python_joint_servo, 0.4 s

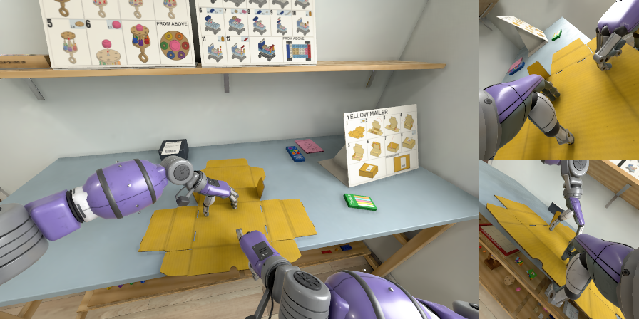R joints 53 44 -68 138 -11 -72 62, 398 -47 1, 29 10 -95, 90 31 31, 30, tips 16 15 107, 16 78 107, 6 43 74, -10 40 66. L joints 100 32 -82 85 89 -51 -29, 548 22 18, 1 1 -100, -26 96 1, 82, tips 15 2 124, 21 -96 125, 4 -94 125, -12 -97 122. Torso joints 363. Base. Head -6 35. Camera 191 -8 479, 81 -8 -58, -10 -100 0
right.servo_j([0.929, 0.774, -1.186, 2.404, -0.186, -1.259, 1.089])
right.gripper.move(0.030)
right.move_thumb(0.016, 0.015, 0.107)
right.move_index(0.016, 0.078, 0.107)
right.move_middle(0.006, 0.043, 0.074)
right.move_ring(-0.010, 0.040, 0.066)
left.servo_j([1.746, 0.564, -1.438, 1.489, 1.548, -0.895, -0.500])
left.gripper.move(0.082)
left.move_thumb(0.015, 0.002, 0.124)
left.move_index(0.021, -0.096, 0.125)
left.move_middle(0.004, -0.094, 0.125)
left.move_ring(-0.012, -0.097, 0.122)
torso.move(0.363)
base.move(0.000, 0.000, 0.000)
head.move(-0.098, 0.619)

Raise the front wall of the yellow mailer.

right.servo_j([1.008, 0.749, -1.124, 2.438, -0.031, -1.361, 1.043])
right.move_thumb(0.016, 0.016, 0.107)
left.servo_j([1.745, 0.537, -1.459, 1.450, 1.540, -0.918, -0.496])
left.gripper.move(0.090)
left.move_thumb(0.015, 0.003, 0.124)
left.move_index(0.020, -0.097, 0.125)
left.move_middle(0.001, -0.109, 0.126)
